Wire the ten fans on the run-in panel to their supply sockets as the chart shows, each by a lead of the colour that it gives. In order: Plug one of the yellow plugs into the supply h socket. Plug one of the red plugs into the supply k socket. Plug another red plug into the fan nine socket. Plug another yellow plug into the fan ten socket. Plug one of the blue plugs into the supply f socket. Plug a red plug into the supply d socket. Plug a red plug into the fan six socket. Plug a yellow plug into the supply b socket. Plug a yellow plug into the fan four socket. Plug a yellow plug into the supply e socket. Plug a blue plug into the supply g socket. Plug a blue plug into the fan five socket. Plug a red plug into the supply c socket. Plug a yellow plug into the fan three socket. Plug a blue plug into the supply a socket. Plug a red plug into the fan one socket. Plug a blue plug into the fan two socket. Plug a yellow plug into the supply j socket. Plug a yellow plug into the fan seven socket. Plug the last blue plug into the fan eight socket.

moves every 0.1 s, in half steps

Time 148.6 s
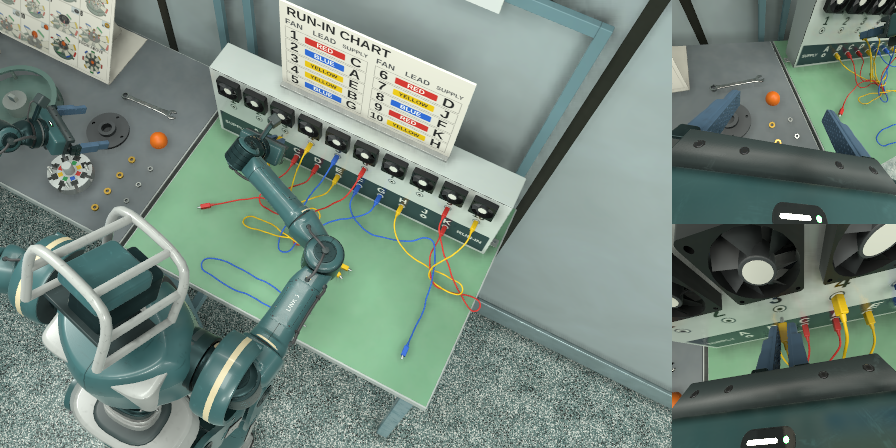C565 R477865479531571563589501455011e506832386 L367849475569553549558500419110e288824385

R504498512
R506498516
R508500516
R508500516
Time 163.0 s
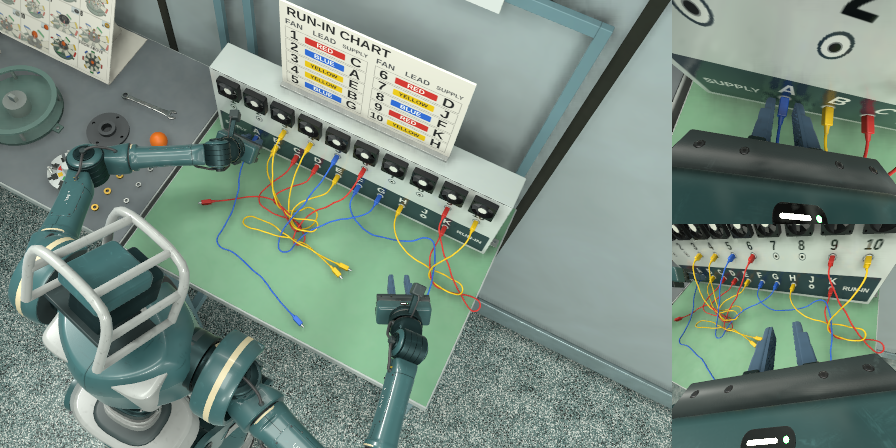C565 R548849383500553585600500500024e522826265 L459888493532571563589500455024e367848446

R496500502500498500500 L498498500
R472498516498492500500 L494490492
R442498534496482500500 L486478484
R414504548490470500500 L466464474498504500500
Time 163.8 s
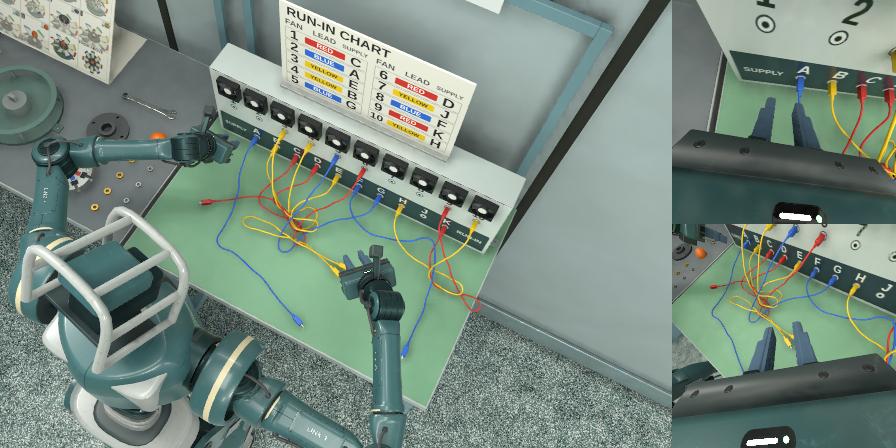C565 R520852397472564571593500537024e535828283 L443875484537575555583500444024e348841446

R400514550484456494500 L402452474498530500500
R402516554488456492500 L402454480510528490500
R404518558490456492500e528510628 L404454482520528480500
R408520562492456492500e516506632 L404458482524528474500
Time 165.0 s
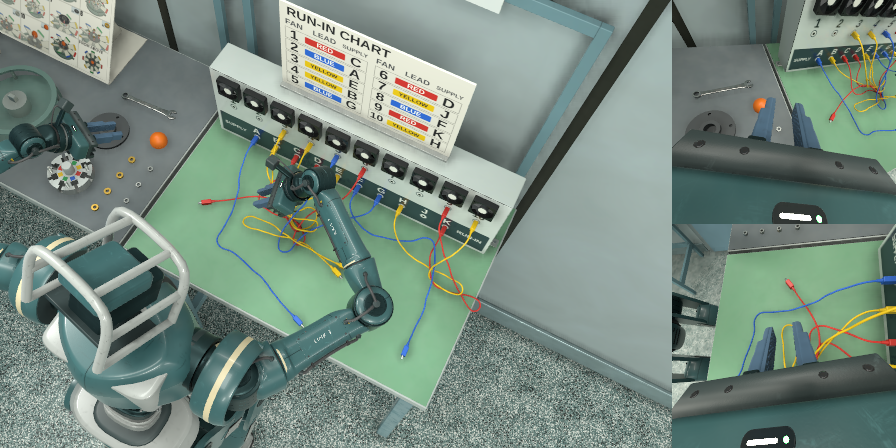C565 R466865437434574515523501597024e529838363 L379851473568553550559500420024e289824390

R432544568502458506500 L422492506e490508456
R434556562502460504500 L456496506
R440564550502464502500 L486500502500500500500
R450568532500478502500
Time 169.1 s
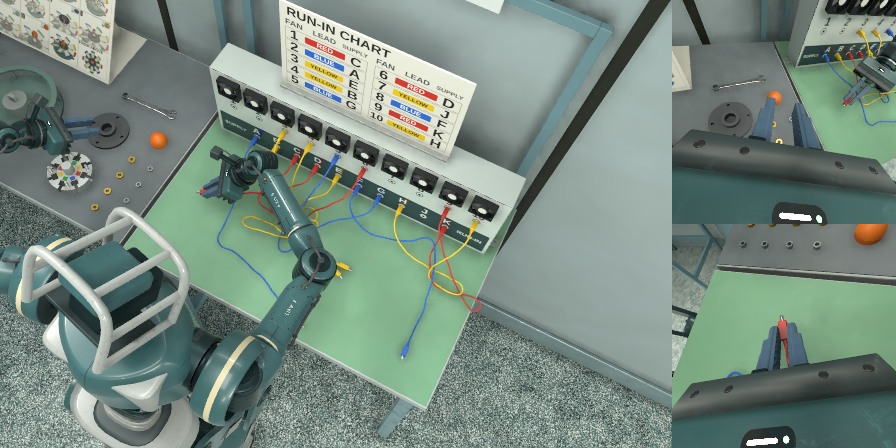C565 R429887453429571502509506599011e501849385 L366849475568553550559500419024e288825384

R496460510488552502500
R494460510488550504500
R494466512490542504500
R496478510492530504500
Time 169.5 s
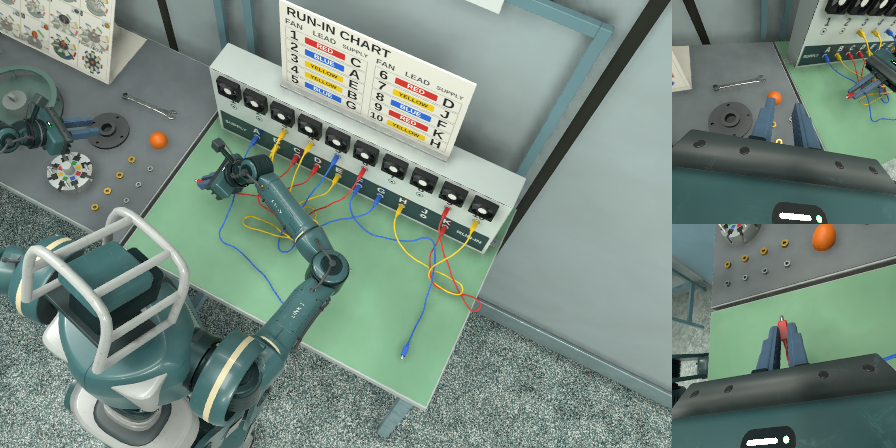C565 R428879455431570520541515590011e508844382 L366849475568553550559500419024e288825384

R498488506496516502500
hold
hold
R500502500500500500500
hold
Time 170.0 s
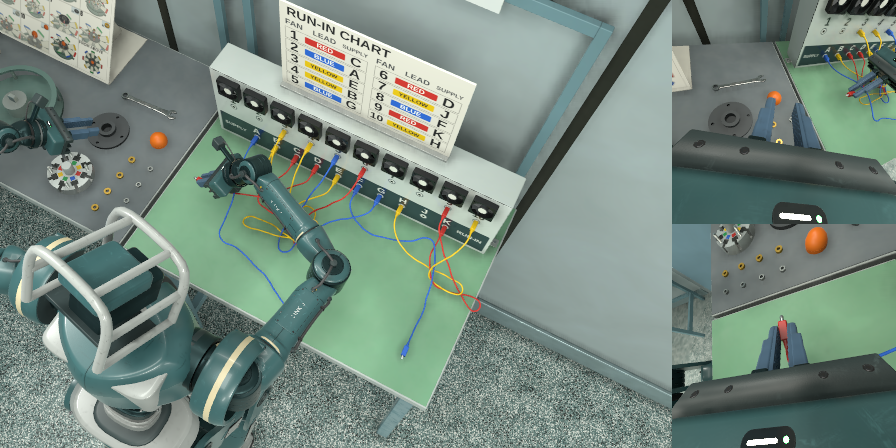C565 R428878455432570522545516588011e509843382 L366849475568553550559500419024e288825384

R500500500
hold
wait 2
R496492504498510500500
R494484510496522502500e504476502
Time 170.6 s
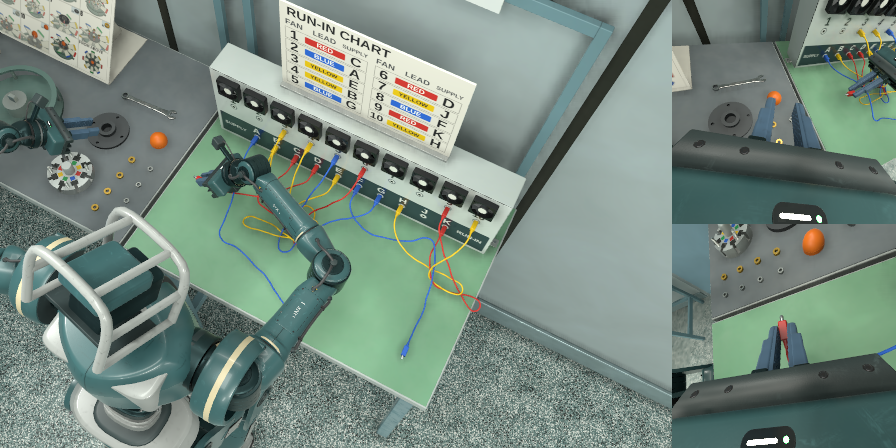C565 R427877456433570525549517585011e509842382 L366849475568553550559500419024e288825384

R496476520492536504500
R500472528492546508500
R502472536492550508500
R506476538492552508500
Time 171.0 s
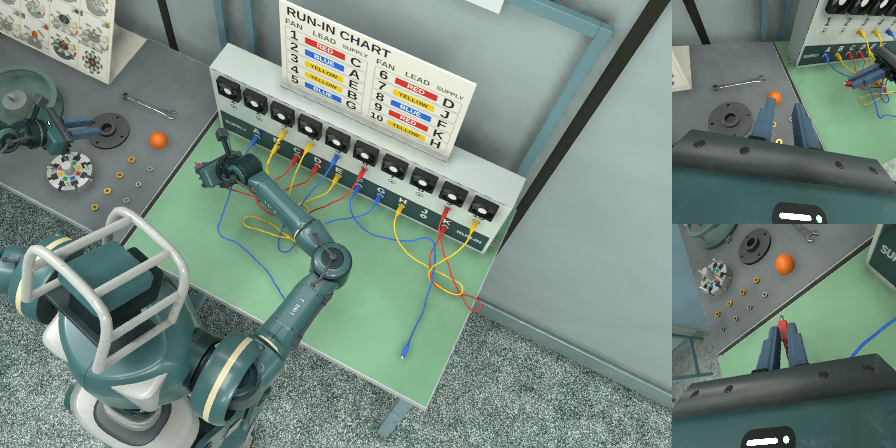C565 R428872463441569542573525563011e510835382 L366849475568553550559500419024e288825384

R508478542492552510500
R512480542494552512500
R516484544496552512500
R518486542496552512500
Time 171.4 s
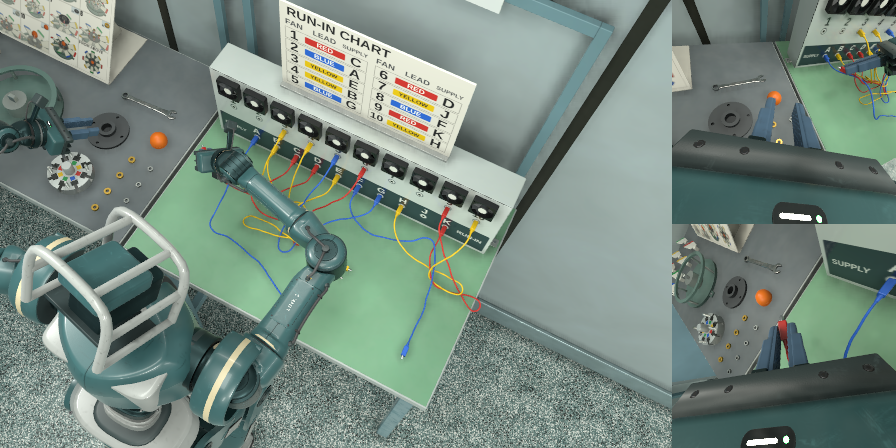C565 R430868472455566559589533531011e508827384 L366849475568553550559500419024e288825384

R518488544496552512500
R518490544498552512500
R518488542500552512500
R518490540500552512500
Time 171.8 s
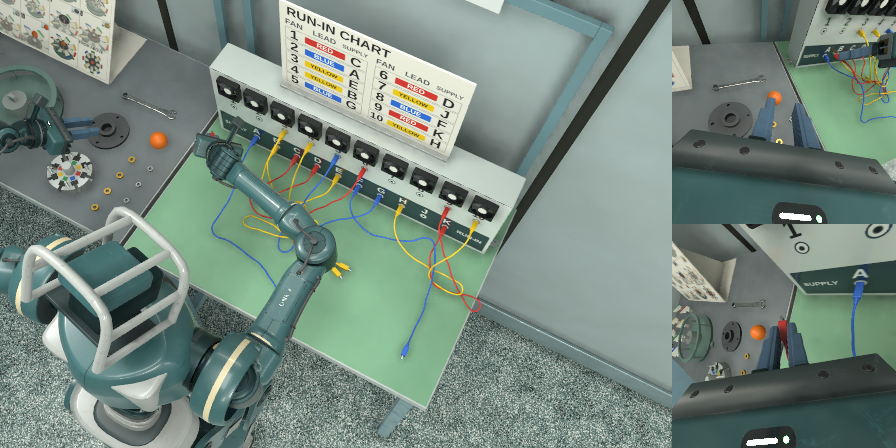C565 R434866481474564572591542495011e502825387 L366849475568553550559500419024e288825384

R520492542502552512500
R522494542502550512500e456498520
R526496546502546512500
R528498548504536508500
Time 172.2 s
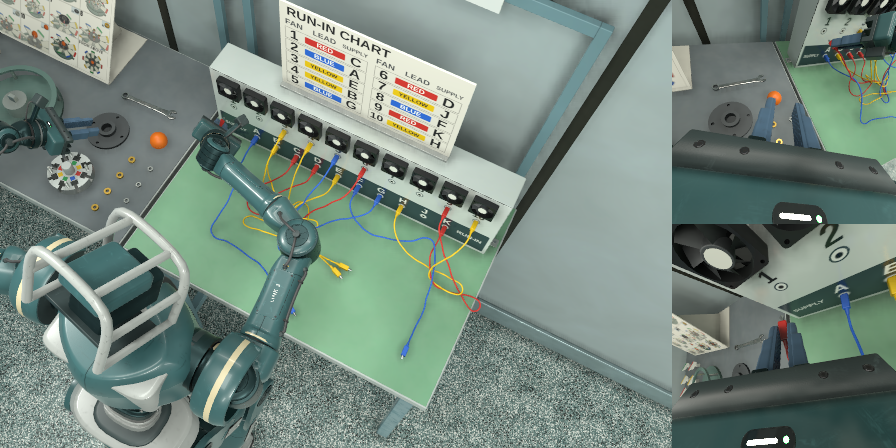C565 R439864491496562578580549466011e493825391 L366849475568553550559500419024e288825384

R522500540502522504500
R516500528
R508500514
hold
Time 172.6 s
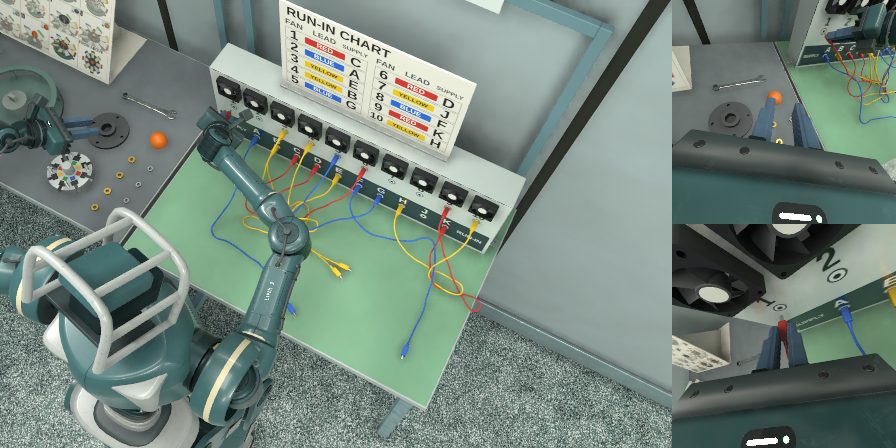C565 R442865496500561579577550461011e488827393 L366849475568553550559500419024e288825384

hold
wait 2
R504500504
R506498510502500500500
R506498514
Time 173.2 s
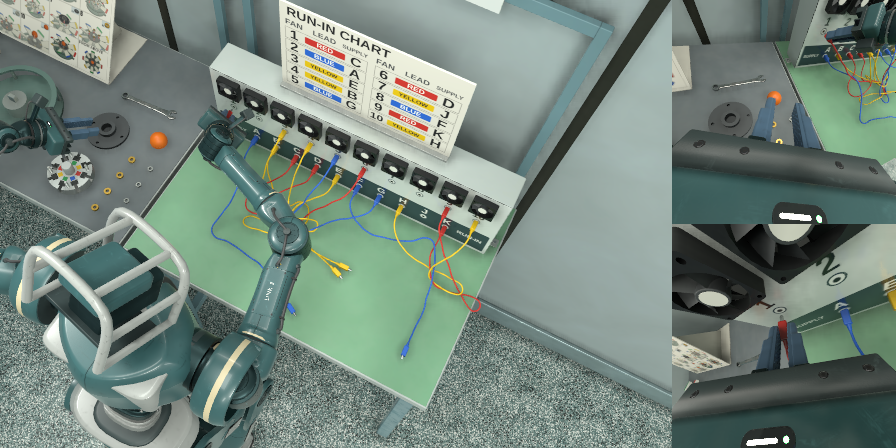C565 R443864497500561579577550461011e488827393 L366849475568553550559500419024e288825384

R506500516
R508500516
R508500516
R508500516
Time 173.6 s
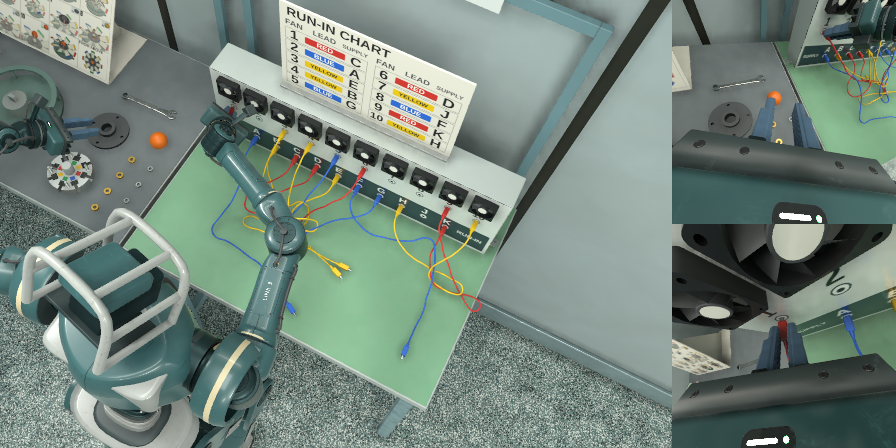C565 R444864500500561579577550461011e486827394 L366849474568553550559500419024e288825384

R508500516
R508500514
hold
R502500504
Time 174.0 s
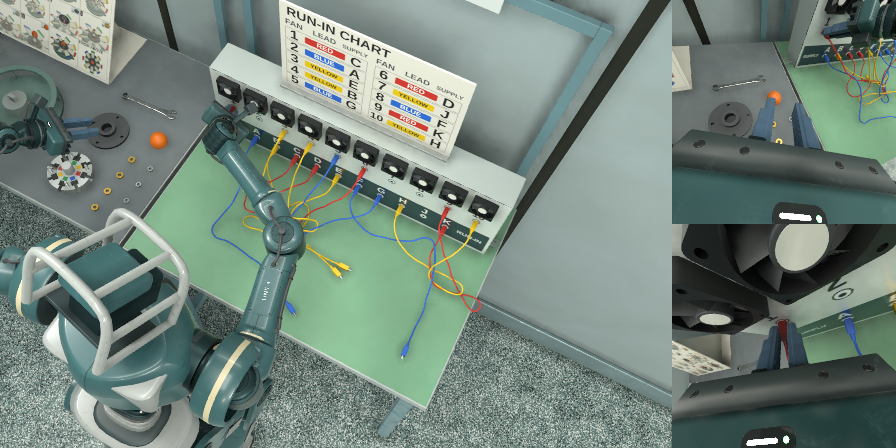C565 R445864501500562579577550461011e485828394 L365849474568553550559500419024e288825384

R498500500
R498500498
hold
hold
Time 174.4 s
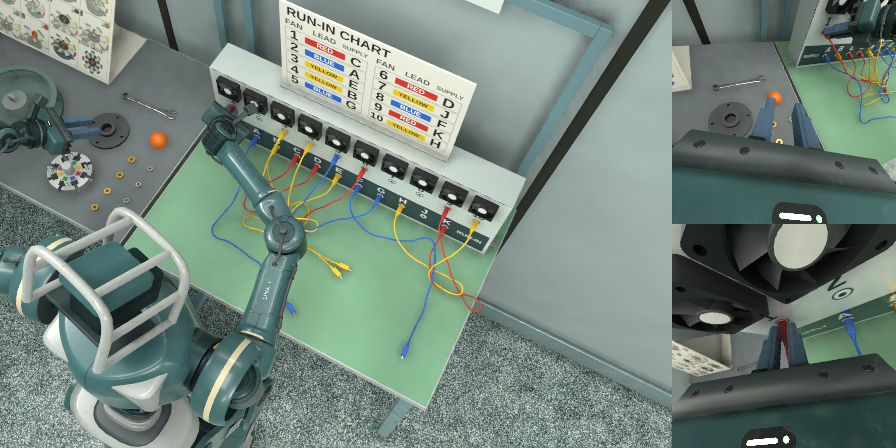C565 R445864501500561579577550461011e486828394 L366849475568553550559500419024e288825384

R498500500500500500514
R498500500500500500513
hold
hold
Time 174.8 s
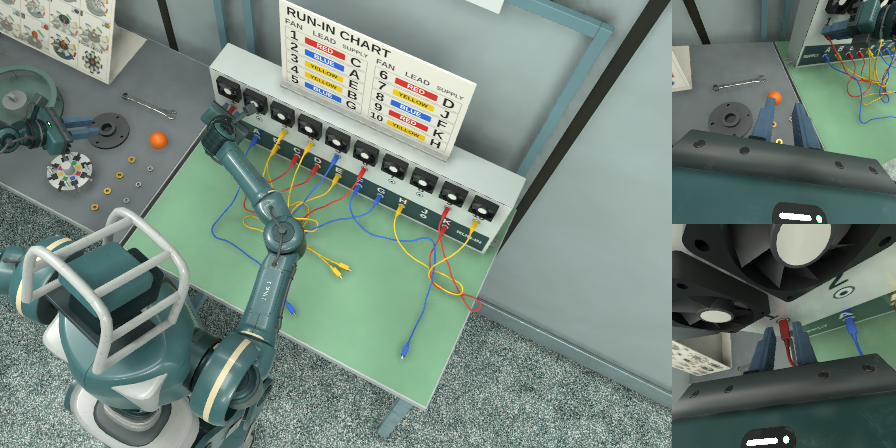C565 R444864501500561579577550461024e486828394 L366849475568553550559500419024e288825384

R502498498 L504500496
R502492490 L524502482500508502500
R506484478 L548504464498516504500
R516478458 L572510446496524506500
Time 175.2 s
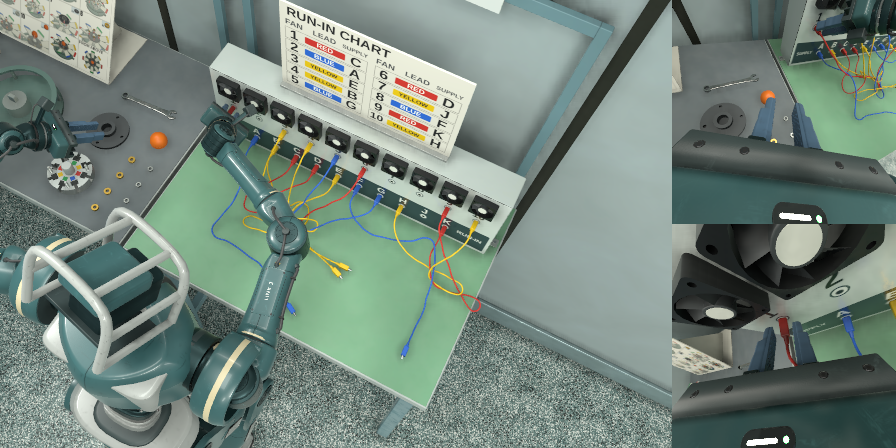C565 R445863498500561579577550461024e488826393 L371850471570554546555500416024e288825385

R528474438498498498500 L584516438494532510500
R544474424498494492500 L590522436494536514500
R556478416498492490500e590466450 L590524438494538514500
R564482412496492490500 L590528438494538514500
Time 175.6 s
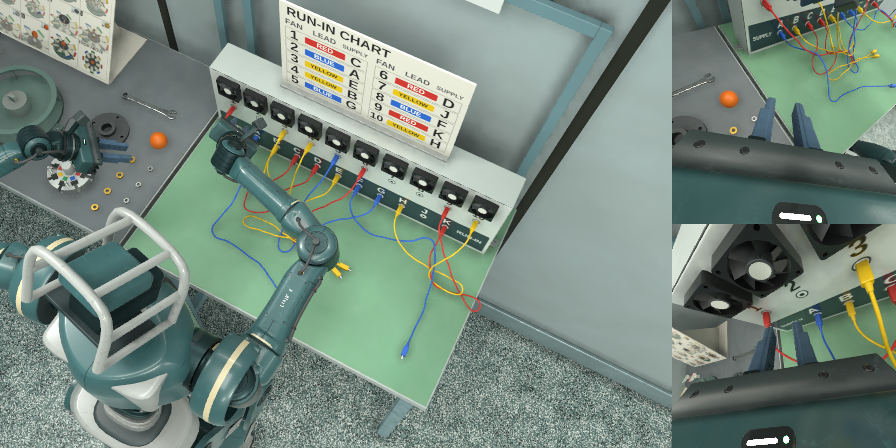C565 R452858485500561579580547463024e506821385 L387853459574561528535500406024e291826397

R568484414496490490500 L590530438496538514500
R570488416496490488500 L588530436498536514500
R572486418496490488500e572482424 L586526436498536514500
R572488416496490488500e568482416 L586526438500536512500
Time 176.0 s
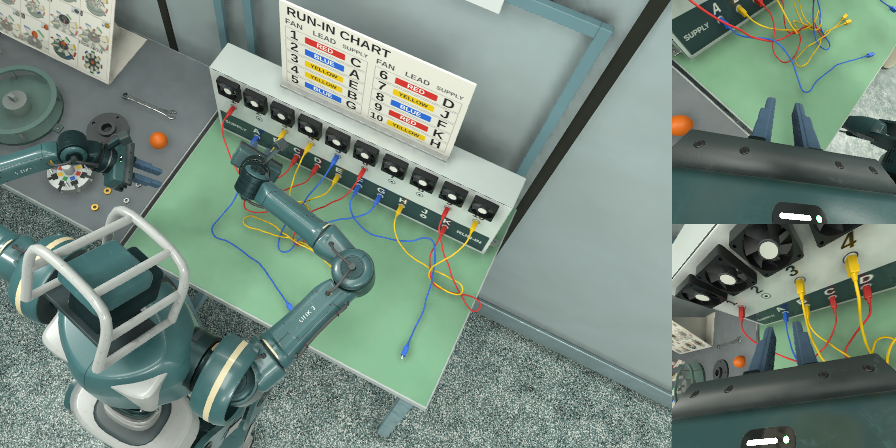C565 R468854465500563578587539469024e523817370 L409860444571570503505500400024e300830415

R572494418496492488500e562488412 L586524440500536510500e574520584
R574498420498492488500e558496406 L586524438500536508500e580514580
R574498422498490490500e552500400 L584524438502536504500
R574498422498490490500e544506398 L584526436502536502500
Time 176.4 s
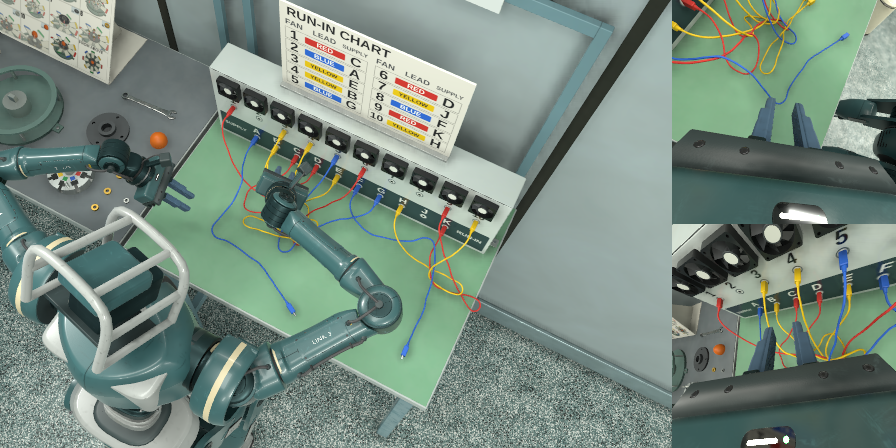C565 R484853447500563577591532474024e536815350 L427866431565574485478500403024e318834433

R572494424500492488500e536506396 L586526436500536500500
R574494422502492488500e528508388 L586524438498536500500
R576496420502492488500 L584524438498538498500
R576496422502492488500 L584524438498538496500
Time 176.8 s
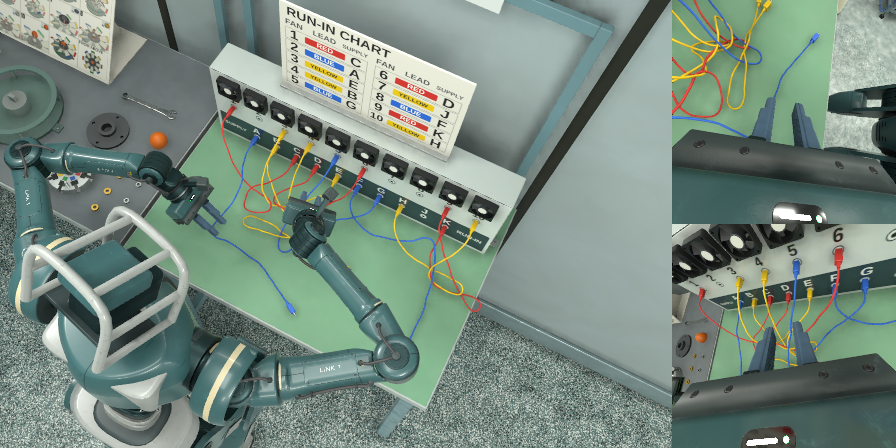C565 R500851430501562578595524480024e542818325 L446871418558574467452499413024e340839444

R574498424502490488500 L584526438498536494500
R574496422504490488500 L582528440498536494500
R576494422506492488500 L580528442496536496500
R574494424506492488500 L580530440496536496500
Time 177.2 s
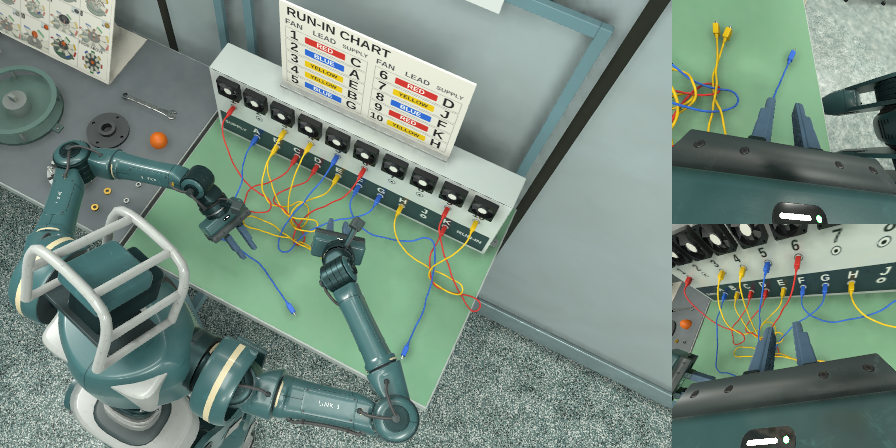C565 R516850414501560580598516487024e541825299 L464877405549572451429499429024e364846447

R572496426504490488500 L578534442498534498500
R572498426506490488500 L564538450500524498500
R572498424506490488500e450540414 L546538462500516498500
R572500426506490488500 L524524480
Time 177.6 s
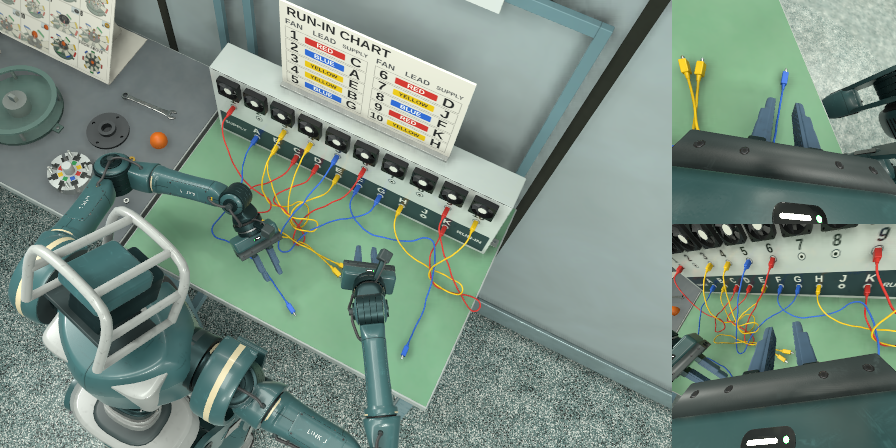C565 R532850397500556583600508495024e532833278 L478885394539571441417500445024e383852443

R572500432506490488500
R568502440504494490500
R556500452502496494500
R532500474
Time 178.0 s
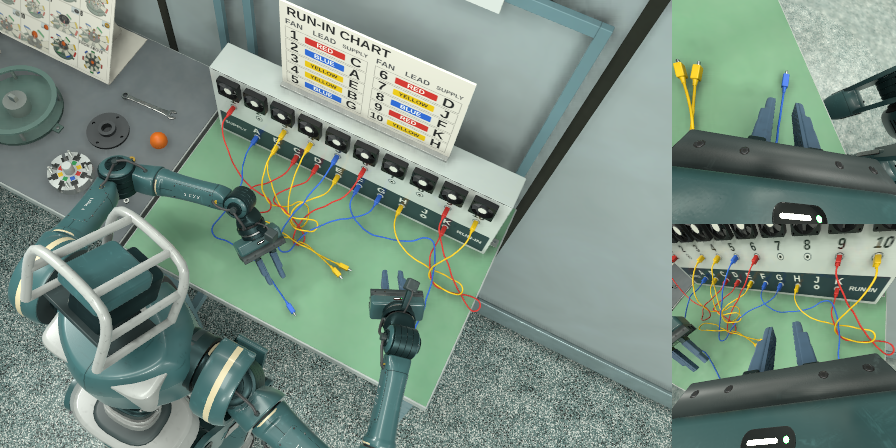C565 R546850384499553585600501500024e524838268 L479886393539570441416500445024e384853442

R512500492
hold
hold
L514512476
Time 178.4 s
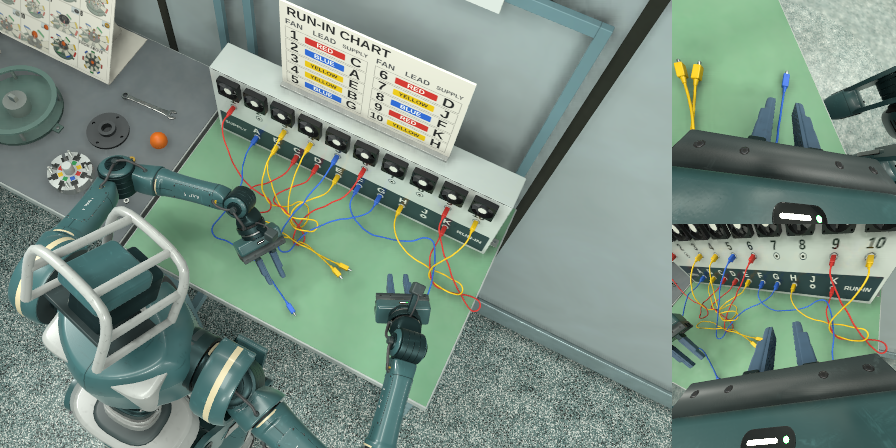C565 R548850383499553585600501500024e524838267 L479886393539570441417500445024e384853442

L528526452500498502500
R500502500 L532536444500496502500
L530538452
L524538464
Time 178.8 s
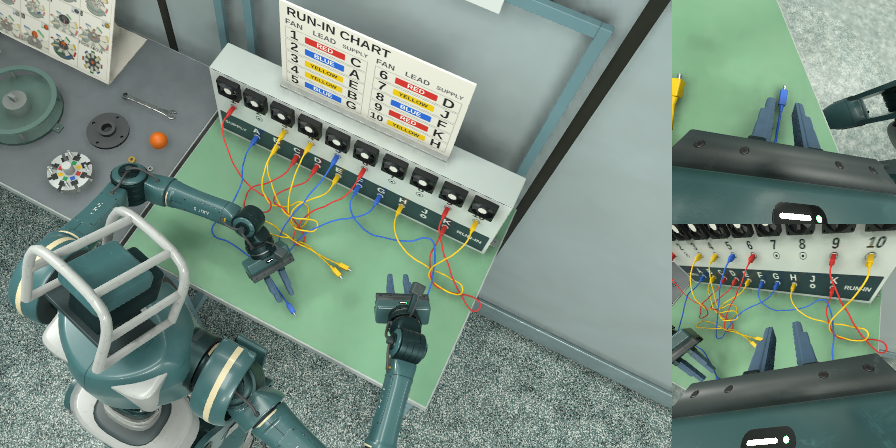C565 R548850383499553585600501500024e524838267 L485893383539571441417499444024e392856438

L518534474502498500500
L510526486
L506516494500500500476
hold
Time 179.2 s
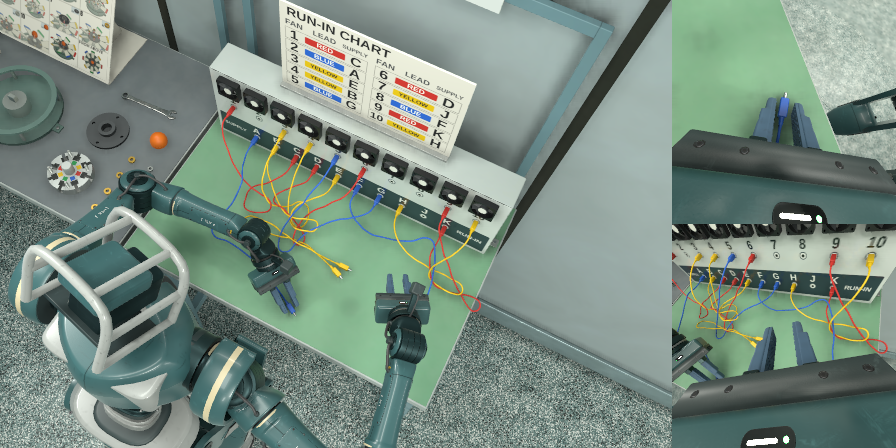C565 R548850383499553585600501500024e524838267 L488898379540571442418499443018e395858436

hold
hold
L500498500
L498486504
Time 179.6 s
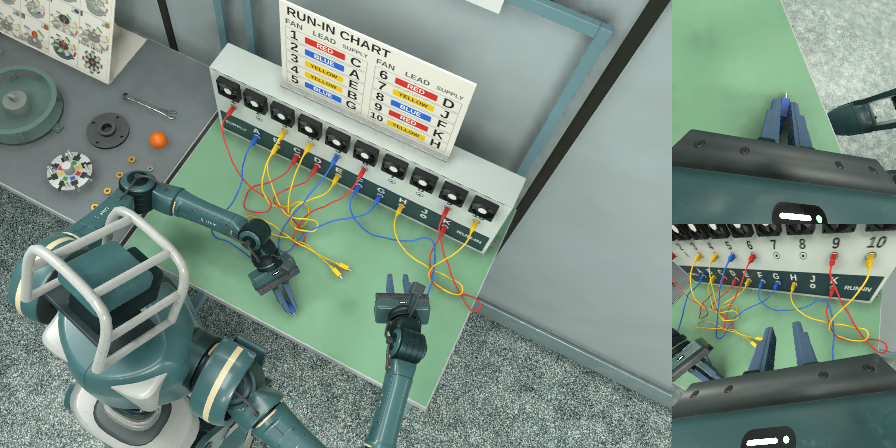C565 R548850383499553585600501500024e524838267 L488899379540571442418499443011e395858436

L496468508500498498500
L492446520500490498500e484464522
L488430530500480500500
L486428548500466502500
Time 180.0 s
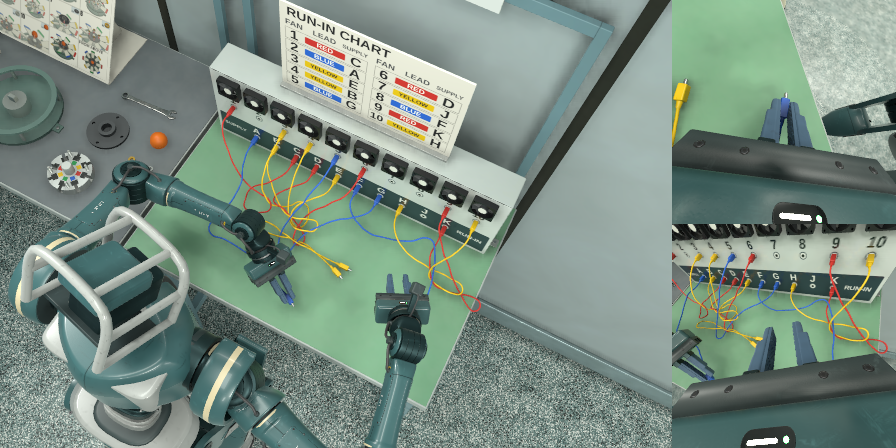C565 R548850383499553585600501500024e524838267 L486888383545571445422500437011e392852440

L484436562500456500500
L482444570500450500500
L480452572498450500500
L482466564498458500500
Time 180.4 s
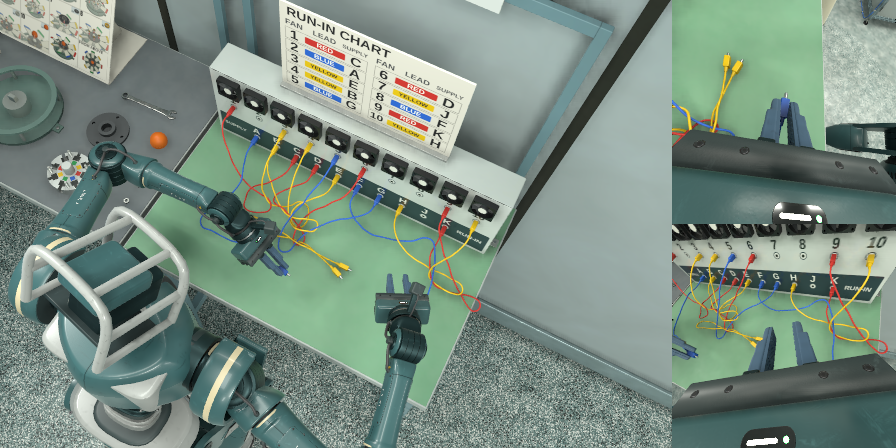C565 R548850383499553585600501500024e524838267 L482875397561571464449500414011e380842446

L486480552500470500500
L494490530500484500500
L498496512500494500500
L500500502
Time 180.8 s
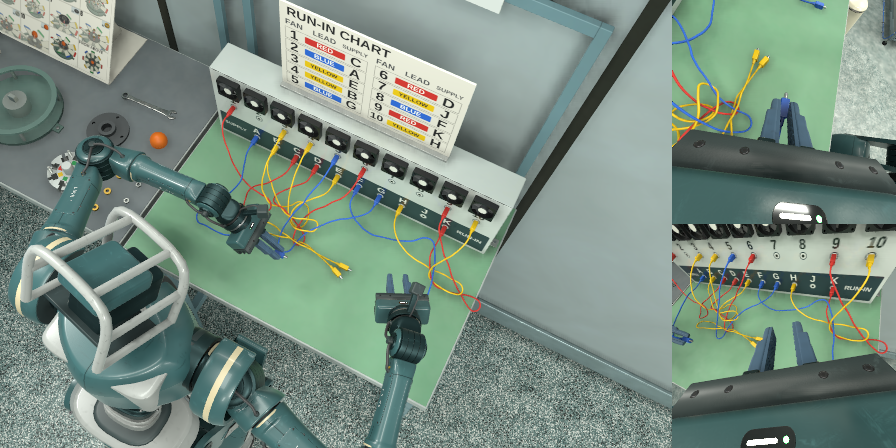C565 R548850383499553585600501500024e524838267 L480873405565571473462499407011e375840447

hold
L500500502500498500500
L496494516500490500500
L490488534502480500500
